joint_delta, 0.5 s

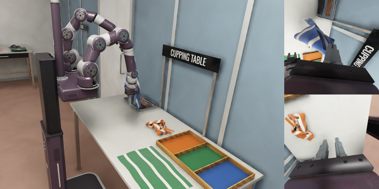R joints -2 22 39 105 -1 12 -86, 383 -179 261, 3 0 -100, -100 2 -3, 25. L joints -24 -4 28 94 -26 32 -44, 500 48 553, 57 0 -82, 82 5 57, 3. Torso joints 923. Base. Camera -340 -1425 885, 51 78 -36, 85 -52 6

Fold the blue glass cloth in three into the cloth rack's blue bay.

R490443554540535379551500 L499498515487506508671501 B500500500
